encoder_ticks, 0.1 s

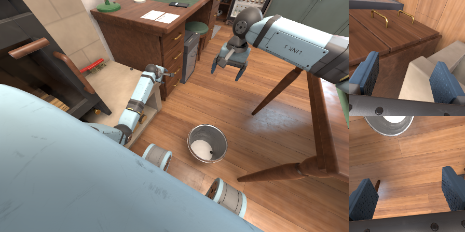R joints 86 9 -85 82 -95 94 -108, 608 42 744, 0 0 -100, 0 100 0, 94. L joints 20 11 8 85 13 -61 83, 712 440 505, 70 4 -71, -71 -3 -70, 75. Torso joints 5. Camera 129 33 1062, 48 26 -84, 47 -88 0
3024,2152,1083,2977,970,3116,821,94,2270,2174,2140,3012,2194,1348,2990,75,5

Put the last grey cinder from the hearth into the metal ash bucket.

3025,2151,1083,2977,970,3116,821,94,2273,2159,2217,2999,2173,1422,3066,75,5
